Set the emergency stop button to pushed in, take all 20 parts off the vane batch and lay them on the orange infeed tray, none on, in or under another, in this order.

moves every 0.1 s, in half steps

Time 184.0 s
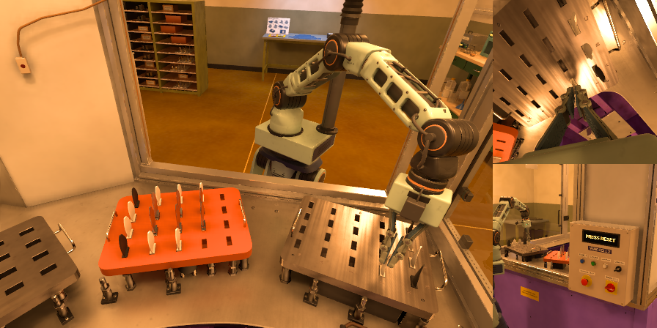C532 R582621349492599489579500438005e564532439

R500478500
R499452501
R489426502500498500500
R474416504500496500500
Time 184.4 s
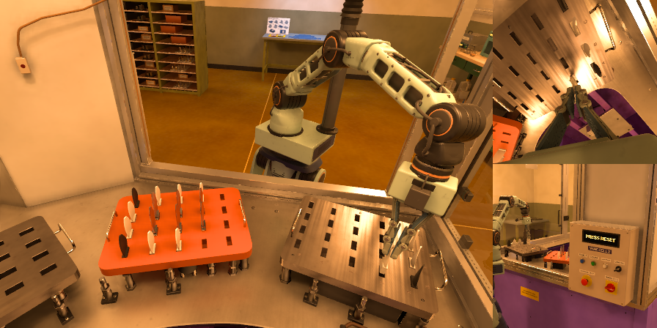C532 R581611349492599489579500439005e563530440

R443436509500492500500
R413466514500486500500
R396490516500484500500
R393498516501484501500
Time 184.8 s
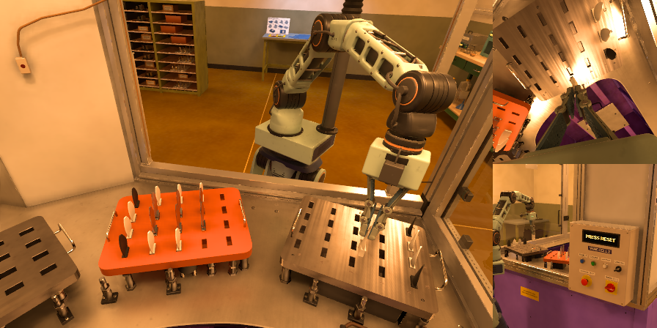C532 R564602351493599488584499446005e553521446

R394500518503484500500
R394500518501484499500
R394500518500482500500
R394500518501482501500
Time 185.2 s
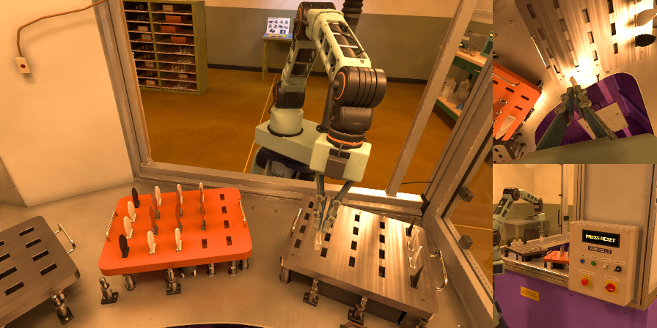C532 R541602355495599487591499458005e542516451

R394502518501484501500
R394502518500484500500
R393500516499484501500
R396500516501484501500
